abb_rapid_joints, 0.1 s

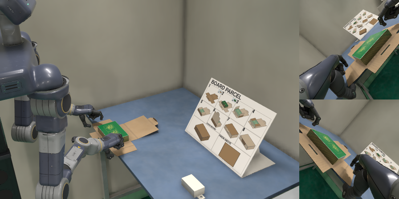R joints -48 -13 -6 92 -67 -37 72, 388 42 18, 49 11 -86, 81 32 50, 38, tips 15 10 113, 15 83 115, 6 44 75, -10 40 66, -22 39 60. L joints 41 -12 12 91 71 -69 -97, 390 321 19, 49 -11 -87, -80 33 -50, 38, tips 15 -10 114, 15 -83 115, 6 -44 74, -10 -40 66, -22 -39 60. Torso joints 645. Base. Camera -107 -1206 955, 42 78 -45, 87 -48 -2
T_ROB_R: MoveAbsJ [-48.0,-12.5,-6.3,92.0,-66.9,-37.2,72.2], vmax, fine, tool0;
T_ROB_R: g_MoveTo 38.4;
T_ROB_R: Set_thumb [14.7,10.1,113.5];
T_ROB_R: Set_index [14.9,83.4,114.9];
T_ROB_R: Set_middle [6.2,43.6,74.5];
T_ROB_R: Set_ring [-9.8,40.3,66.3];
T_ROB_R: Set_little [-21.6,39.0,59.7];
T_ROB_L: MoveAbsJ [40.7,-11.5,12.4,91.3,71.4,-69.1,-96.7], vmax, fine, tool0;
T_ROB_L: g_MoveTo 38.4;
T_ROB_L: Set_thumb [15.2,-10.1,114.2];
T_ROB_L: Set_index [15.0,-83.4,115.0];
T_ROB_L: Set_middle [6.2,-43.6,74.3];
T_ROB_L: Set_ring [-9.6,-40.5,66.1];
T_ROB_L: Set_little [-21.6,-39.2,59.7];
Set_torso [644.7];
Set_base [0.0,0.0,0.0];

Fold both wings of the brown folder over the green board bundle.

T_ROB_R: MoveAbsJ [-48.0,-12.2,-6.4,91.2,-67.9,-37.3,73.3], vmax, fine, tool0;
T_ROB_R: g_MoveTo 38.5;
T_ROB_R: Set_thumb [14.7,10.0,113.4];
T_ROB_R: Set_index [14.8,83.5,114.8];
T_ROB_R: Set_middle [6.2,43.6,75.2];
T_ROB_R: Set_ring [-9.9,40.1,66.7];
T_ROB_R: Set_little [-21.3,39.0,60.4];
T_ROB_L: MoveAbsJ [40.7,-11.3,12.2,90.6,71.6,-68.7,-97.2], vmax, fine, tool0;
T_ROB_L: g_MoveTo 38.5;
T_ROB_L: Set_thumb [15.0,-10.2,114.2];
T_ROB_L: Set_middle [6.2,-43.7,74.3];
T_ROB_L: Set_ring [-9.7,-40.5,66.2];
T_ROB_L: Set_little [-21.5,-39.2,59.8];
